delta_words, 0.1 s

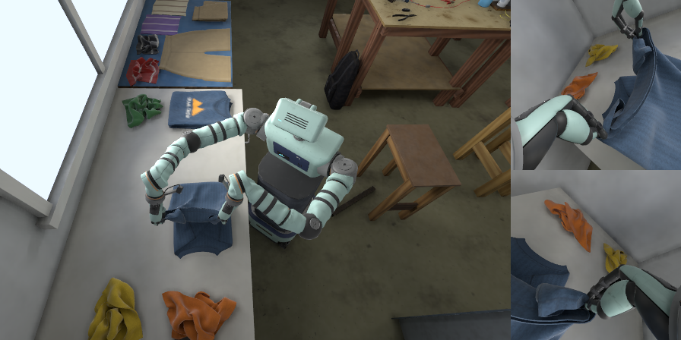R -299 960 367, -1 98 19, -19 19 -96, 0, tips 12 32 104, 18 44 105, 4 41 104. L -60 962 385, -1 98 21, 43 -18 89, 0, tips 7 -41 102, 16 -28 99, 2 -46 106. Base. Camera 1932, 5 85 53, 100 -6 0

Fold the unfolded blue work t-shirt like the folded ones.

R right 2 down 14 near 10 tipaway 1t505532481i498478487m500490494 L right 2 down 14 near 10 tipaway 2t510472482i498510493m502513493
